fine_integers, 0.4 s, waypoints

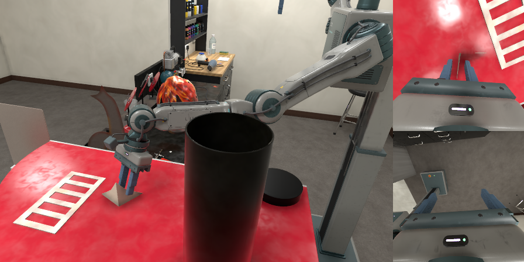R 353 -529 475, 0 0 -100, 0 -100 0, 110. L 730 689 55, 16 30 -94, 87 -49 0, 30. Camera 396 1238 566, 21 -86 -46, -97 -25 3
35333,-52888,47455,-31413,-1,21,11000,73031,68932,5488,-25294,-14823,-4369,2983

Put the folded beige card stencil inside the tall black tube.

35299,-52935,47451,-31411,-1,7,11000,73272,69460,4086,-25395,-14750,-4460,2983
